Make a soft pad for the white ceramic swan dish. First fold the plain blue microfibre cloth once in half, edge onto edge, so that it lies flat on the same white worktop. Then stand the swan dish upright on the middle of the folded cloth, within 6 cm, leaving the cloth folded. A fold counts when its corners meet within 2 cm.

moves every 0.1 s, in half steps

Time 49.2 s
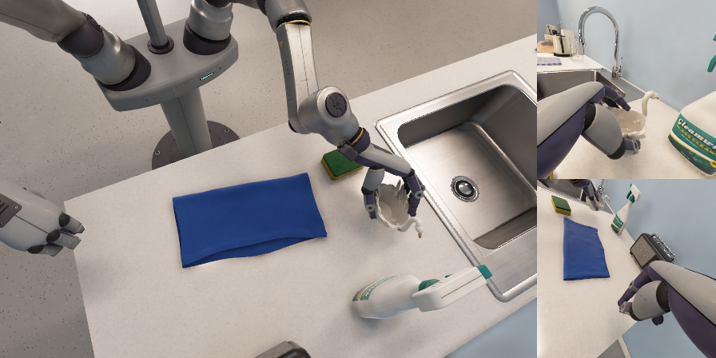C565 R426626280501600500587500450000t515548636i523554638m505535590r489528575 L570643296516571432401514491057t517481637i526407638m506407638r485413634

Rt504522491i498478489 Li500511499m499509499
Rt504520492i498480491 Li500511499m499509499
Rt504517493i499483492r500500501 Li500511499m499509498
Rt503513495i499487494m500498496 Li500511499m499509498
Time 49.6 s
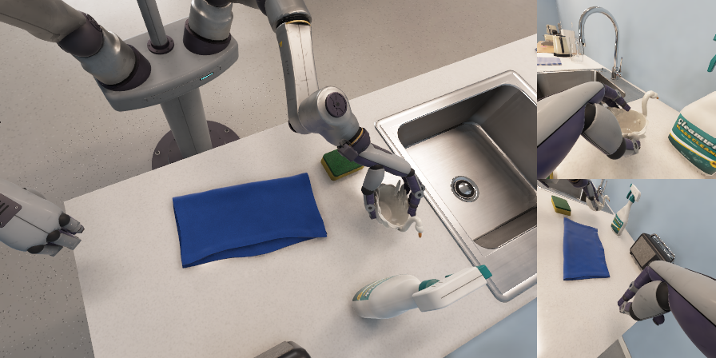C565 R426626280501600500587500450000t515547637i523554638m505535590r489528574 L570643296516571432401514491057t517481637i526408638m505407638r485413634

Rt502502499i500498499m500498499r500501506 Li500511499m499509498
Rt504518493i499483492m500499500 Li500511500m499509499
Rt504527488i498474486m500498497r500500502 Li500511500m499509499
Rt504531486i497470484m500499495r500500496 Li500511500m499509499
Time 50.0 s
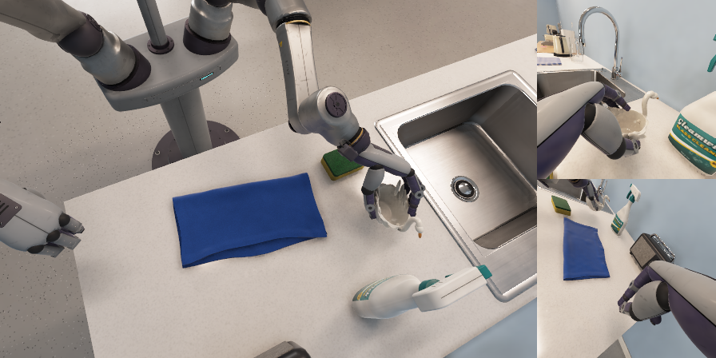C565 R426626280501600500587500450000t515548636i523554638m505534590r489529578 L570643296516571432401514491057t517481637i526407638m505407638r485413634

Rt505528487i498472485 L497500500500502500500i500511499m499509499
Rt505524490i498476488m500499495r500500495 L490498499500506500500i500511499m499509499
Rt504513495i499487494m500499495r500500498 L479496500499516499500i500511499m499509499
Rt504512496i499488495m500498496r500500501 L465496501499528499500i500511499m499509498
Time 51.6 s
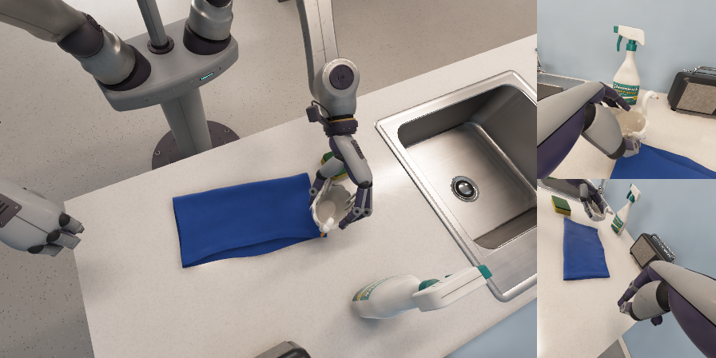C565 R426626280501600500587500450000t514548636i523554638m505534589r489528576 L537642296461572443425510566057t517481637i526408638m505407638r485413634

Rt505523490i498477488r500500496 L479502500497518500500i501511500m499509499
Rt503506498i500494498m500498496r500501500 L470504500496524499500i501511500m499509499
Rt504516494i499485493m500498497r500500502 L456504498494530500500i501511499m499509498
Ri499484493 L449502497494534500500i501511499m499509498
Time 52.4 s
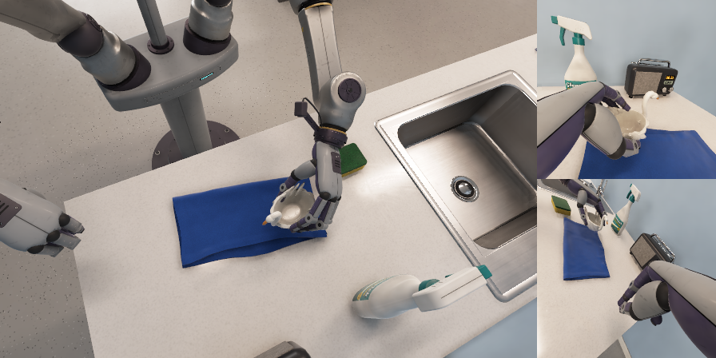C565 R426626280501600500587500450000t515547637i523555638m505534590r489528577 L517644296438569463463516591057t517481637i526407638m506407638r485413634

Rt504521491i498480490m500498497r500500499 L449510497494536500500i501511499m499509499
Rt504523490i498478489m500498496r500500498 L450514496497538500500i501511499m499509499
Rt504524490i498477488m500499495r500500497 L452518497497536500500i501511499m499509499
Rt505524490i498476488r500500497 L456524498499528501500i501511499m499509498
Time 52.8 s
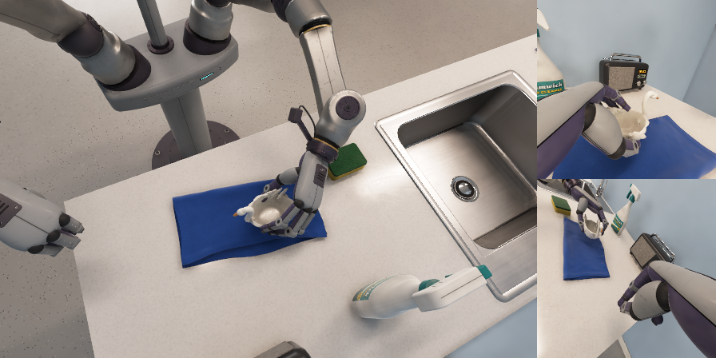C565 R426626280501600500587500450000t514549636i523554638m505534589r489528575 L505647297431569479489519598057t517481637i526408638m506407638r485413634

Rt505523490i498477488m500499495r500500497 L462528498499520501500i501511499m499509498
Rt505520492i498480490 L472528499500510500500i501511499m499509498
Rt505516494i499484493m500498496r500501500 L482524500i501511500m499509499
Rr500500501 L492514501i501511500m499509499
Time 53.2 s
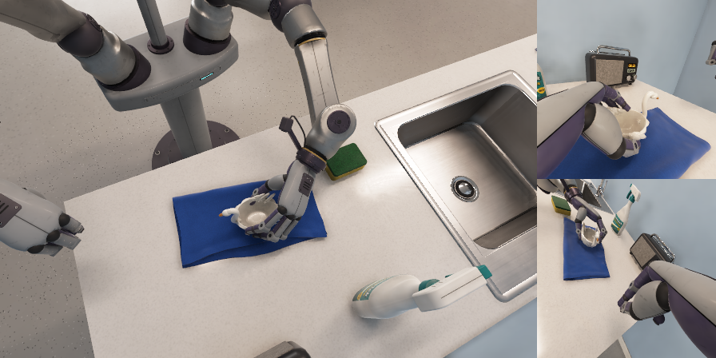C565 R426626280501600500587500450000t514548636i523554638m505535589r489529573 L500653297429569483495519598057t517481637i526408638m506407638r485413634

Rt504516494m500498497r500500502 Li501511500m499509499
Rt503505499i500494498m500498498r500500503 L500500500i501511499m498509498
Rt502500500i500499500m500499502r500500507 Li501511499m498509498
Rm500500504r500501509 Li501511499m498509498
Rt502501500i500501500m500501506r500501509 Li501511500m498509499
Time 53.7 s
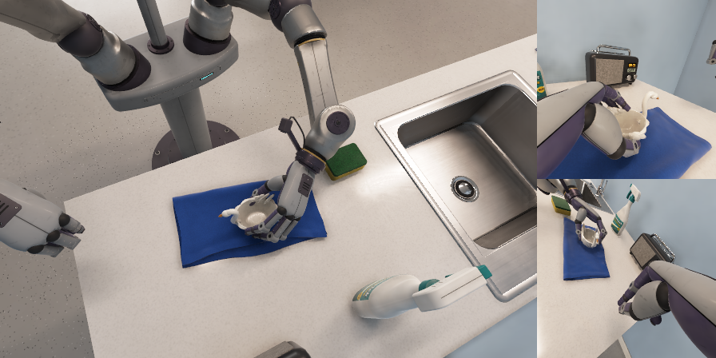C565 R426626280501600500587500450000t515546637i523555638m506534591r489529580 L500653297429569483495519598057t517481637i526408638m506407638r485413634

Rt502506498i500495498 Li501511500m498509499
Rt501508498i499493498m500501504r500501502 L500498500i501511500m498509499
Rt501510497i499491497 Li501511499m498509498
Rt502519493i498481492m500500499r500499496 Li501511499m498509499
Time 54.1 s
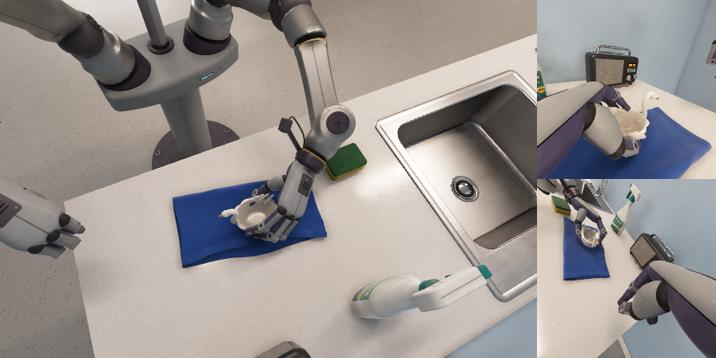C565 R426626280501600500587500450000t516546637i523555638m505534592r489530585 L500653297429569483495519598057t517481637i526408638m505407638r485413634

Rt501503499i500497499 Li501511499m498509499
Rt501501499i500501500m500500503r500500499 Li501511499m498509498
Rm500501505r500501503 Li501511499m498509498
Rt501506498i500496498m500501506r500501505 Li501511499m498509498
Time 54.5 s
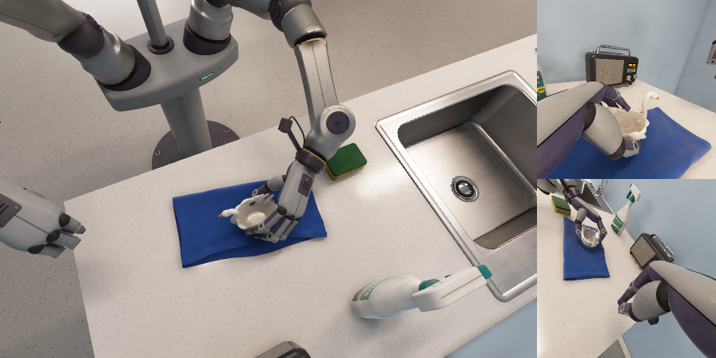C565 R426626280501600500587500450000t517545637i523557639m505534592r489530584 L500653297429569483495519598057t517481637i526408638m505407638r485413634

Rt502516494i499484493m500501502r500500501 Li501511500m498509499
Rt502524490i498476488m500500498r500499496 Li501511500m498509499
Rt504531485i498469483m500498495 Li501511500m498509499
Rt504530486m500498495r500499495 L500500500i501511499m498509498
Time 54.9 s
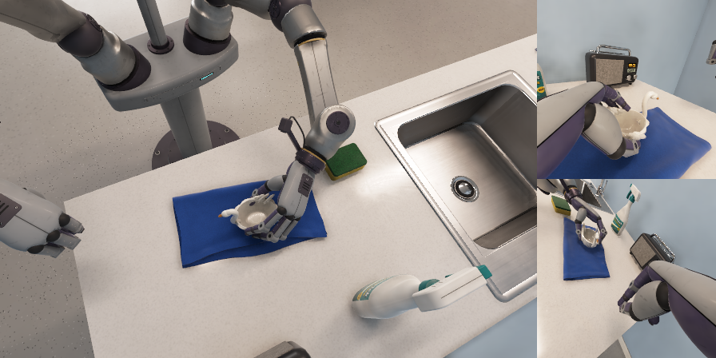C565 R426626280501600500587500450000t515548636i523554638m506534590r489529581 L500653297429569483495519598057t517481637i526408638m506407638r485413634

Rt505529487i498472485m500499495r500499495 L500502500i501511499m498509498
Rt505525489i498476487m500499495r500499495 L500504500i501511499m498509498
Rt504521492i498480490m500499495r500499495 L500504500i501511500m498509499
Rt504516494i499484493r500500496 L500504500i501511500m498509499
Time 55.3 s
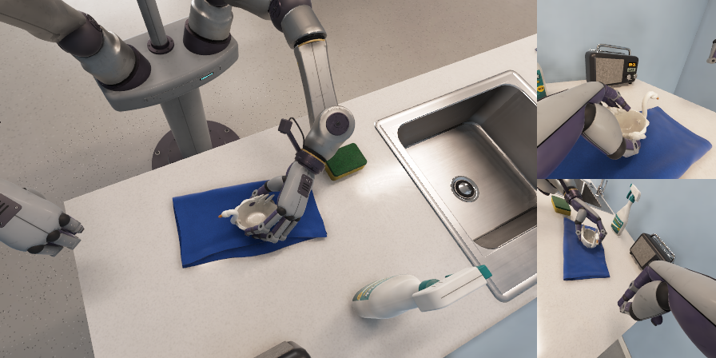C565 R426626280501600500587500450000t514548636i523554638m506534589r489528576 L500654297429568483495519598057t517481637i526408638m506407638r485413634

Rt504517493i499483492 Li501511500m498509499
Rt503514495i499487494m500498496r500501500 L500502500i501511499m498509499
Rt502508498i499492497m500498498r500501503 L500502500i501511499m498509499
Rt504518493i499483492 L500504500i501511499m498509499
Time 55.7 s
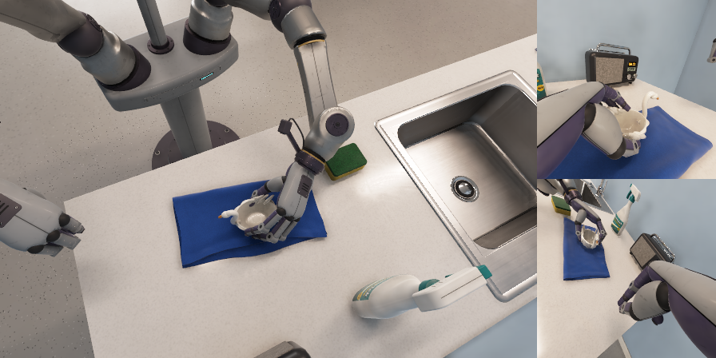C565 R426626280501600500587500450000t515547637i523555638m506534590r489529576 L500655297429568483495519598057t517481637i526408638m505407638r485413634

Rt503520492i498481491m500498497r500500501 L500504500i501511499m498509498
Rt502510497i499491497m500499497r500500501 L500498500i501511499m498509498
Rt503516494i499484493 Li501511499m498509498
Rt503514495i499486494 Li501511500m498509499
Rt502502499i500499499m500499500r500500503 Li501511500m498509499
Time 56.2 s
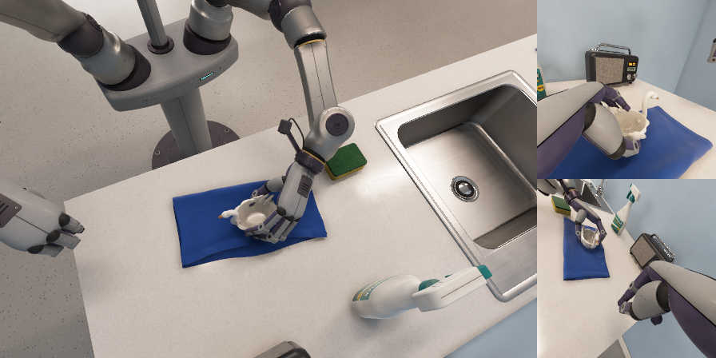C565 R426626280501600500587500450000t515547637i523554638m506534590r489529577 L500654297429569483495519598057t517481637i526408638m506407638r485413634

Rt502504499i500497499m500500503r500500506 Li501511500m498509499
Rt503517493i499483492r500500504 Li501511499m498509498
Rt504528487i498472485m500499497r500500498 Lt500487498i501505500m499504500r500498500
Rt503522491i498479490m500498495r500499495 Lt498505500i501493500m500492500r499492500
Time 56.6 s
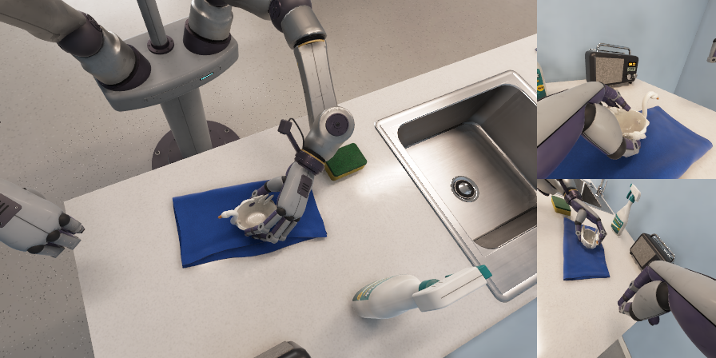C565 R426626280501600500587500450000t515547636i523554638m505534590r489529581 L500654297429569483495519598057t517481637i526407638m505407638r485413634

Rt504525490i498476488m500499495r500499495 Lt498507500i501492500m500491500
Rt505524490i498476488m500499495r500500495 Lt498510500i501491499m500492500r499493500
Rt504521492i498479490r500500496 Lt499505500i500496500m500498500
Rt503507498i500494498m500498496r500500499 Lt500499500i500501500m500502500
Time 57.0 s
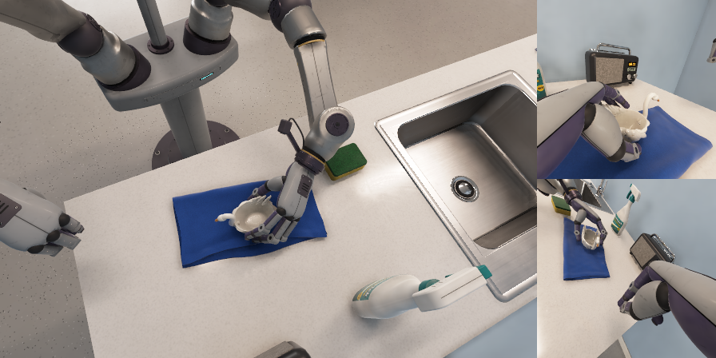C565 R426626280501600500587500450000t514548636i523554638m506535589r489528574 L500654297429568483495519598074t515489637i527398638m506398638r484404634

Rt502500500i500501500m500499501r500501505 Lt500496500i500504500m500504500
Rt502500500m500500504r500501509 Li500504500
Rt502502499i500499499m500501506r500502510
Rt501507498i499493498
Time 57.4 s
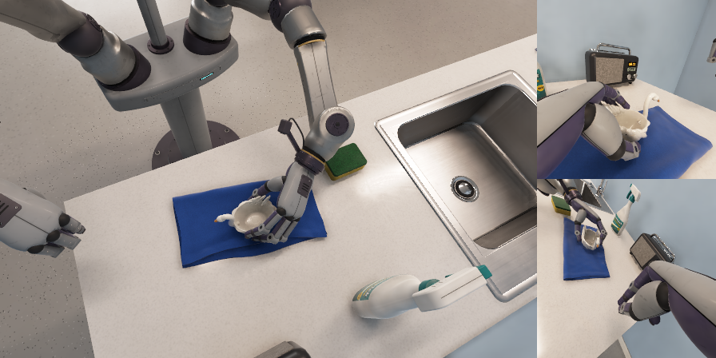C565 R426626280501600500587500450000t516546637i523557639m506534591r489529582 L500654297429568483495519598067t515485637i527402638m506402638r484404634

Rt502517494i499483493m500500503r500500501
Rt504528487i498472485m500499497r500499495 L500502500i500501500
Rt502512496i499488495m500498495 Li500502500
Rt502510497i499490496m500499497r500499495 Li500503500
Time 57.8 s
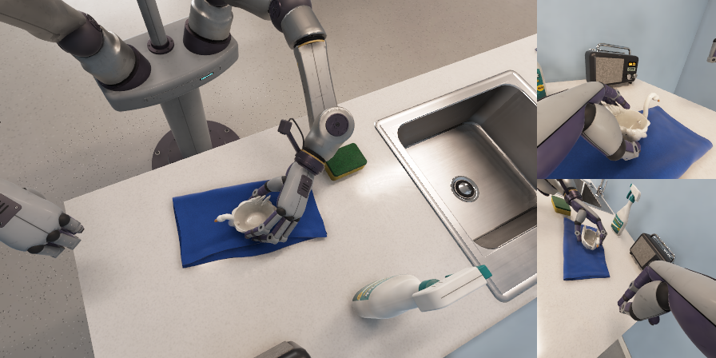C565 R426626280501600500587500450000t515548637i523554638m506534590r489529580 L500655297429568483495519598066t515485637i527402638m506402638r484404634

Rt504520492i499480491m500499497r500500497 Li500503500
Rt503520492i498481491m500499496r500500497
Rt502510497i499490496 Li500502501
Rt502501500i500499500m500499501r500500503 Li500501501
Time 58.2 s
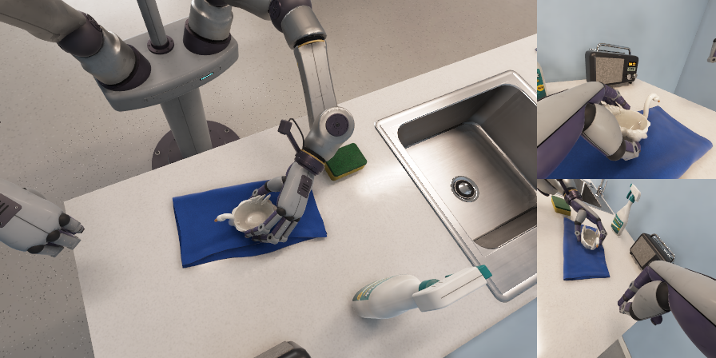C565 R426626280501600500587500450000t515547637i523555638m505534589r489529577 L500655297429568483495519598065t515485637i527404638m505402638r484404634

Rt503511496i499490496m500500502r500500505 Li500500501
Rm500499501r500500503 Li500498500
Rt501507498i499494498m500500501r500500501 Li500498499
Rt502510497i499489496 Li500496499
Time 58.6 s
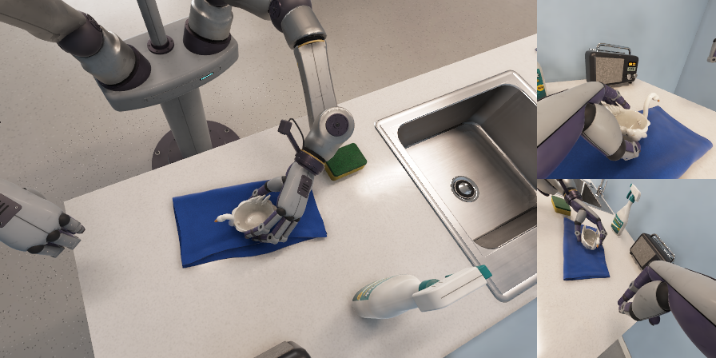C565 R426626280501600500587500450000t516546637i523556638m505534591r489529581 L500655297429568483495519598066t515485637i527402638m506402638r484404634

Ri499490496m500499500 Li500498499
Rt501504499i500497499m500500501r500500501 Li500501500
Rt501502499i500499500m500501504r500501503
Rt501503499m500501505r500501505
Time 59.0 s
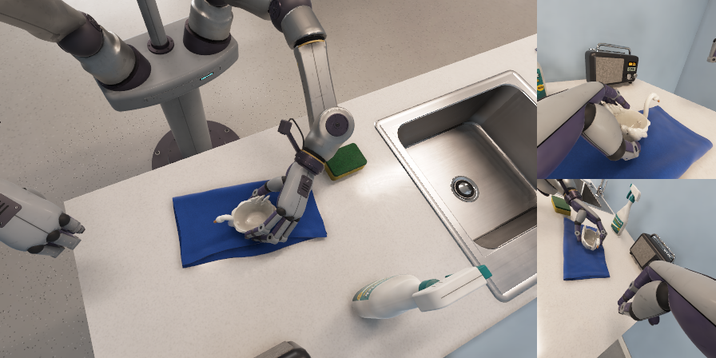C565 R426626280501600500587500450000t516545637i523556638m506534591r489529582 L500655297429568483495519598066t515485637i527402638m505402638r484404634

Rt501505499i500497499m500501505
Rt501511496i499490496m500501503r500500501 Li500501500
Rt501509497i500492497m500500501r500500498 Li500502500
Rt501509497i499491497m500500501 Li500503500
Rt502521491i498479490m500499499r500499496
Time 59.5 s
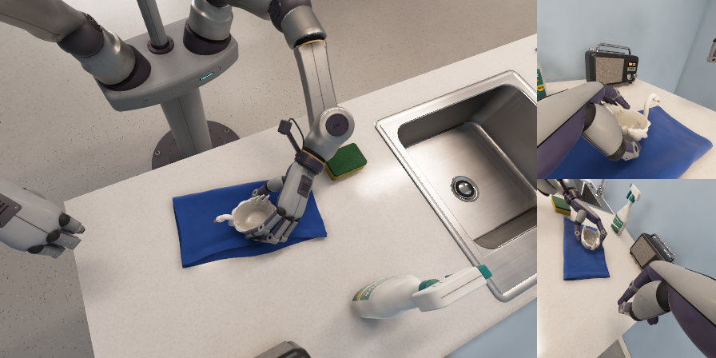C565 R426626280501600500587500450000t516546637i523556638m506534591r489530584 L500655297429568483495519598066t515485637i527403638m505402638r484404634

Rt502521492i498479491m500499496r500499495
Rt501510497i499490496m500499497r500499495
Rr500500497 Li500500501
Rt502501500i500502501m500500502r500500502
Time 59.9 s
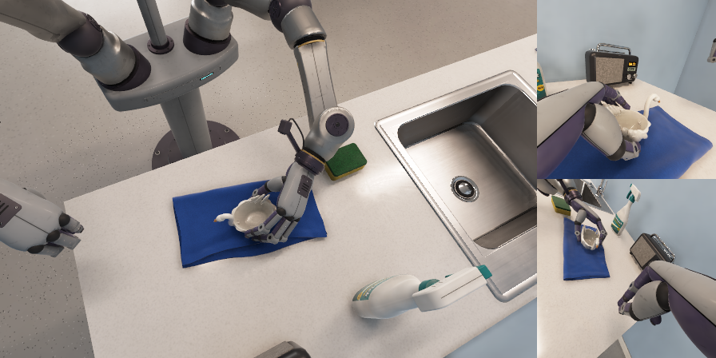C565 R426626280501600500587500450000t515545637i523554638m506534590r489529578 L500655297429568483495519598066t515485637i527403638m506402638r484404634

Rm500501504r500501506 Li500499501
Rt501503499i500500499m500501506r500501507 Li500499500
Rt501506498i500495498r500501505 Li500498499
Rt502517494i499483493m500501503r500500501 Li500498499
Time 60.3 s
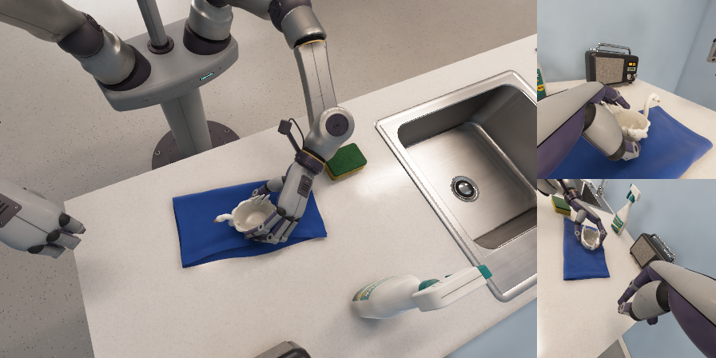C565 R426626280501600500587500450000t517546637i523557638m506534592r489530585 L500655297429568483495519598066t515485637i527402638m505402638r484404634

Rt503531486i497470484m500499497r500499495 Li500501499
Rt503528488i498473486m500498495
Rt502519493i498482492m500498495r500499495
Rt503517493m500498495r500499495
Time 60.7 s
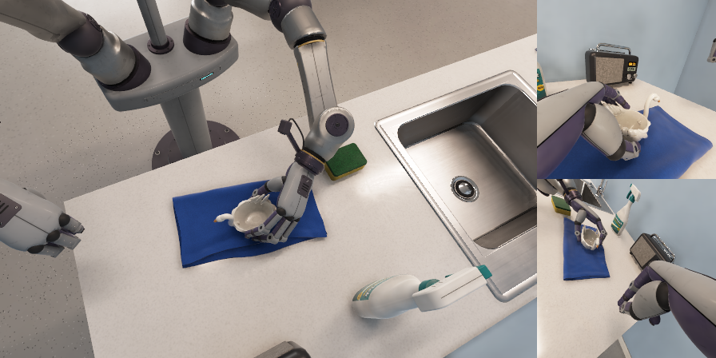C565 R426626280501600500587500450000t515547637i523555638m506534590r489529580 L500655297429568483495519598066t515485637i527403638m505402638r484404634

Rt503516494i499484493 Li500500501
Rt502509497i499492497m500499497r500500497 Li500501501
Rt502506498i500494498m500499499r500501502
Rt502507498m500499501r500501504 Li500501500
Rt501505499i500495499m500500502r500501505
